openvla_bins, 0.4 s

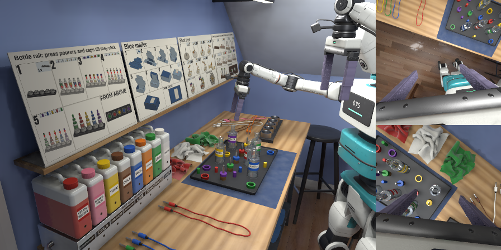R 253 -58 1545, -17 92 34, 1 -34 94, 128. L 470 -109 920, 0 94 34, 2 -34 94, 128. Base. Camera 1548, 0 -94 -34

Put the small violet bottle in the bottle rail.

123 153 129 128 103 118 175 128 128 128 128 128 128 255 128 128 128
